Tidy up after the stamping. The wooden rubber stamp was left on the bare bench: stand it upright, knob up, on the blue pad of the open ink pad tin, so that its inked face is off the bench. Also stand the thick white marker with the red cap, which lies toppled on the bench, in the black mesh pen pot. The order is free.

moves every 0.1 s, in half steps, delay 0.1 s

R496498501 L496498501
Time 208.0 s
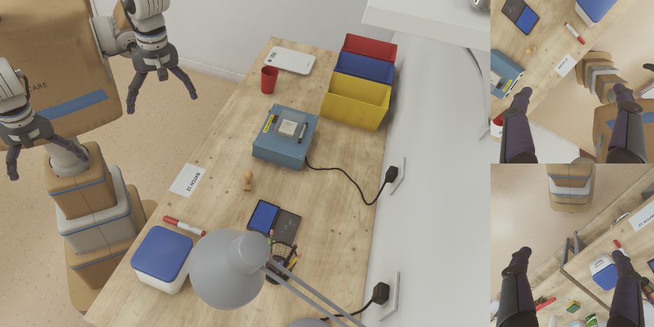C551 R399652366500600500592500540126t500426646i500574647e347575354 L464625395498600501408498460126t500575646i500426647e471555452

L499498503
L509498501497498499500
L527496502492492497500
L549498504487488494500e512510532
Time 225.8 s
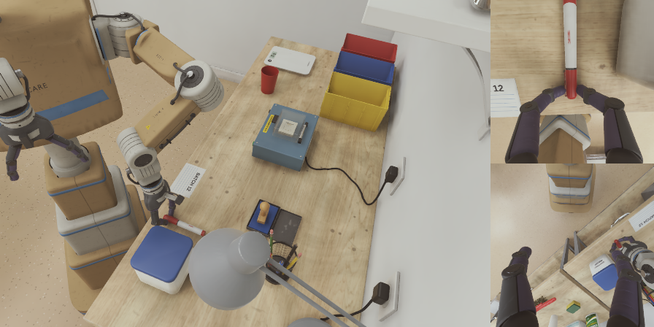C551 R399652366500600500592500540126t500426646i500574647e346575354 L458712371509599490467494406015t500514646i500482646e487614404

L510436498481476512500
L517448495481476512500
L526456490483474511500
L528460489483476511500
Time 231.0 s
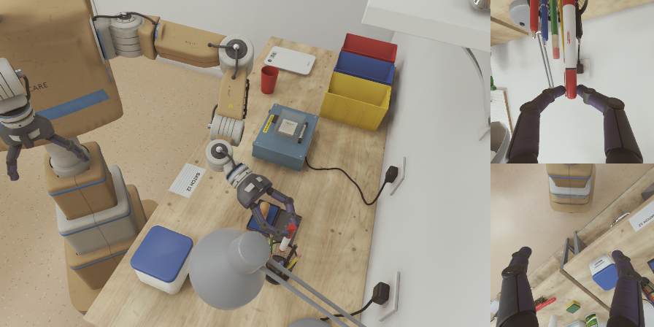C551 R399652366500600500592500540126t500426646i500574647e346575354 L537672338572523435568498574015t500513646i500482646e503624435

L493562503
L494556500e488542479
L494550500
L494538502
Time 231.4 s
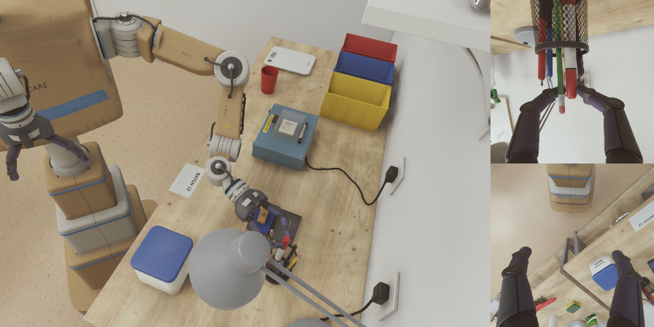C551 R399652366500600500592500540126t500426646i500574647e346575354 L536686338572523434568498573015t500513646i500482646e500631430

L496524501
L496512501
hold
hold
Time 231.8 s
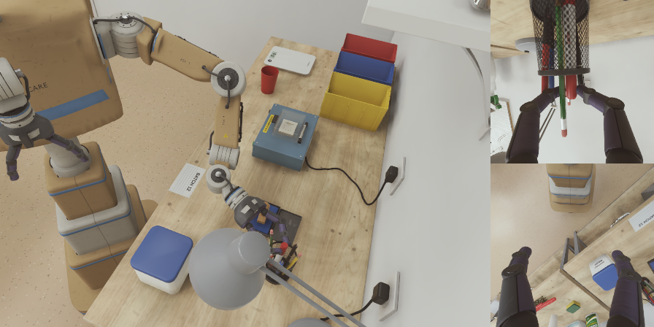C551 R399652366500600500592500540126t500426646i500574647e346575354 L536690338572522434568498574015t500513646i500482646e499634429

hold
hold
hold
hold
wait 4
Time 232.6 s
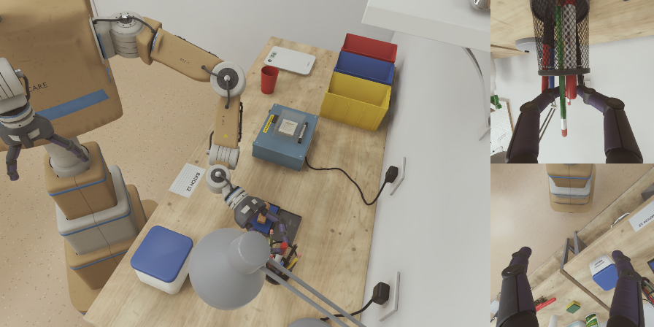C551 R399652366500600500592500540126t500426646i500574647e346575354 L536690338572522434568498574015t500513646i500482646e499634429

hold
hold
hold
hold
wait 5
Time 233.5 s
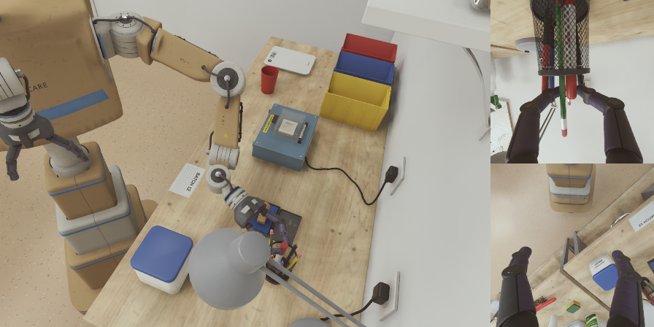C551 R399652366500600500592500540126t500426646i500574647e346575354 L536690338572522434568498574015t500513646i500482646e499634429

hold
hold
hold
hold
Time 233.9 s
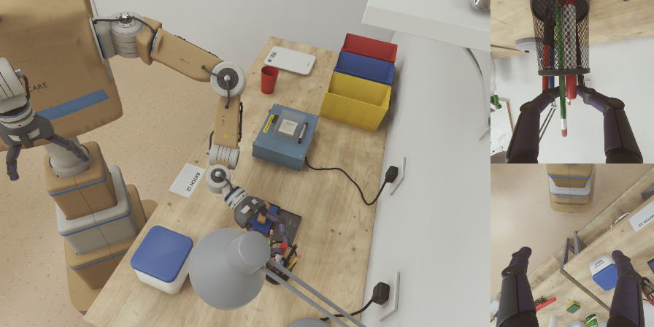C551 R399652366500600500592500540126t500426646i500574647e346575354 L536690338572522434568498574015t500513646i500482646e499634429

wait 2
Lt500495498i500509497
Lt500499500i500501500
Lt500502500i500498500
Lt500504500i500496500
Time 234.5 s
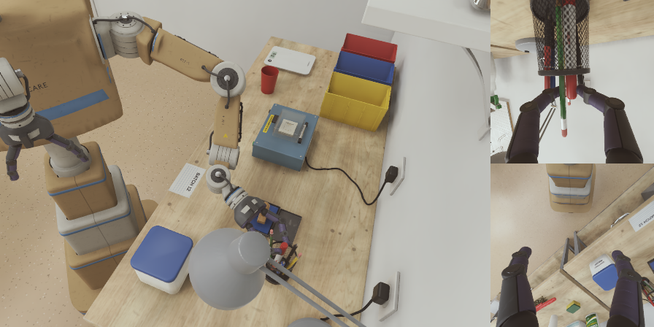C551 R399652366500600500592500540126t500426646i500574647e346575354 L536691338572523434568498573017t500514646i500481646e499634429

Li500496500
Lt500505500i500498500
Lt500504500i500501500
Lt500504500i500501500
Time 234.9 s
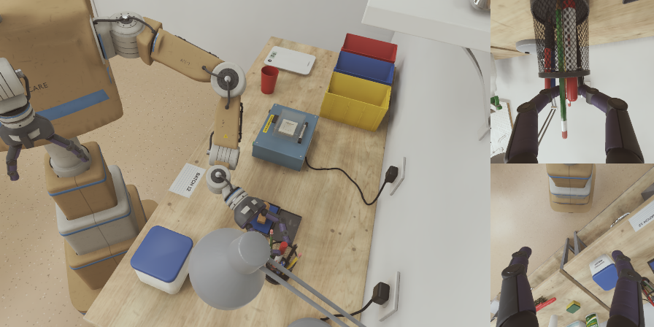C551 R399652366500600500592500540126t500426646i500574647e346575354 L536691338572523434568498573025t500520646i500478646e499634429

L496480501
L496446501
L497420503
L495408504
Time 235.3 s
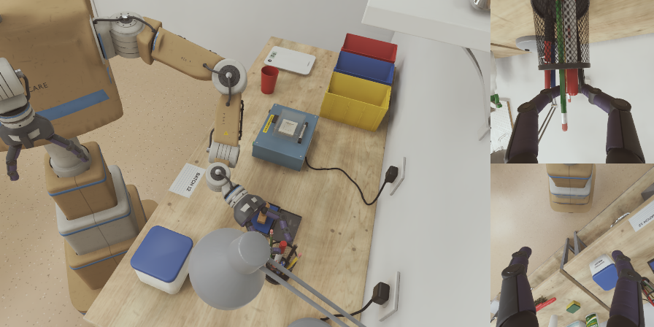C551 R399652366500600500592500540126t500426646i500574647e346575354 L536684338572523434568498573027t500523646i500478646e502629433

L484416515
L464428535
L444442554e509472546
L428452563e505480539
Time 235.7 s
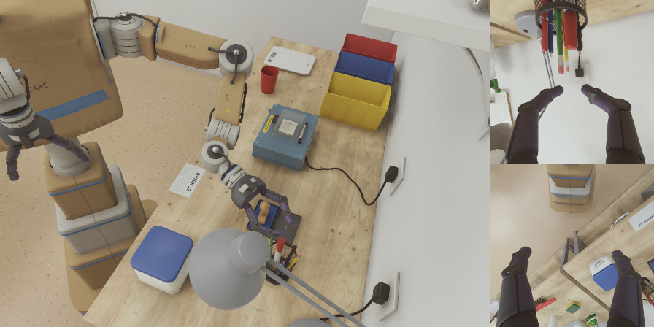C551 R399652366500600500592500540126t500426646i500574647e346575354 L531668344572523434568498573027t500523646i500478646e504622443

L436464555e502494523
L465484531
hold
hold
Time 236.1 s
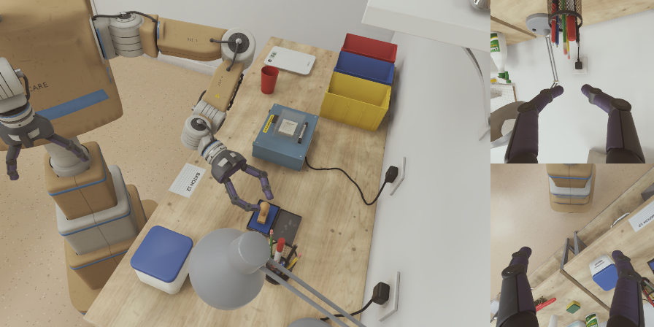C551 R399652366500600500592500540126t500426646i500574647e346575354 L521662353572523434568498573027t500523646i500478646e505621446

L496498501
hold
hold
hold
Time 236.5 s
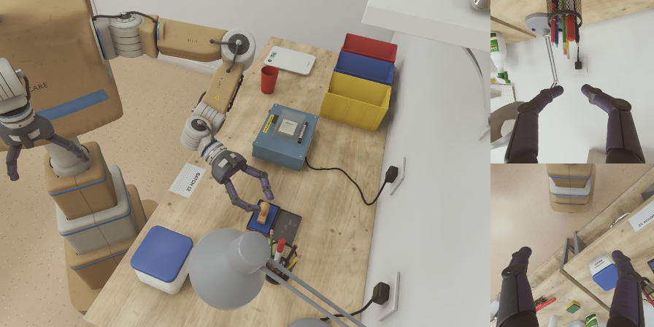C551 R399652366500600500592500540126t500426646i500574647e346575354 L521662352572523434568498573027t500523646i500478646e505621446

hold
hold
hold
hold
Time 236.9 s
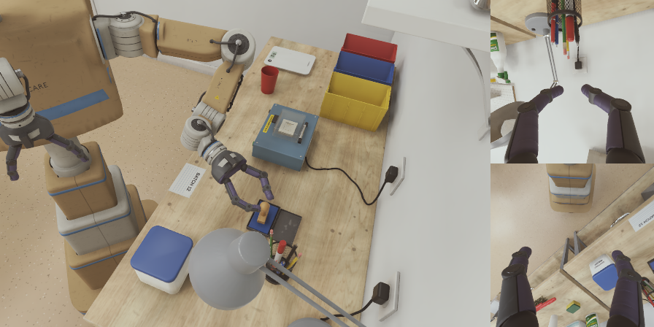C551 R399652366500600500592500540126t500426646i500574647e346575354 L521662352572523434568498573027t500523646i500478646e505621446

hold
hold
hold
hold
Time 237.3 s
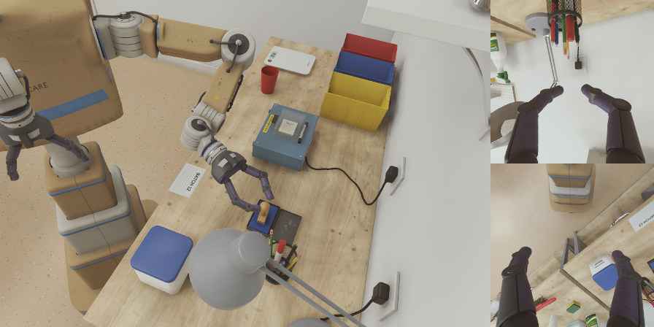C551 R399652366500600500592500540126t500426646i500574647e346575354 L521662352572523434568498573027t500523646i500478646e505621446

hold
hold
hold
hold
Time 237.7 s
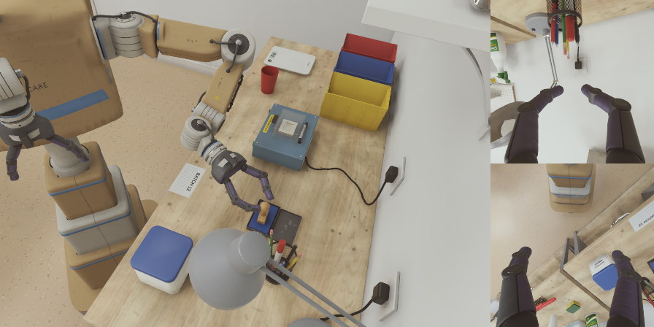C551 R399652366500600500592500540126t500426646i500574647e346575354 L521662352572523434568498573027t500523646i500478646e505621446

hold
hold
hold
hold
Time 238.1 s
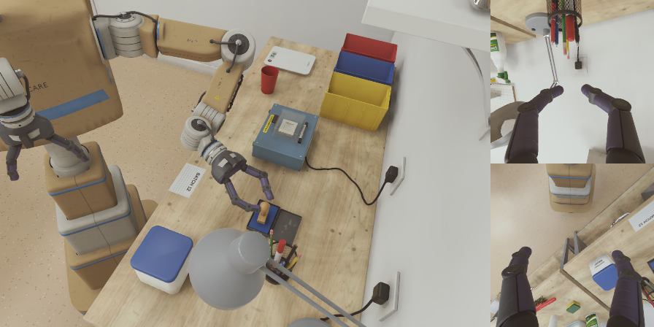C551 R399652366500600500592500540126t500426646i500574647e346575354 L521662352572523434568498573027t500523646i500478646e505621446

done
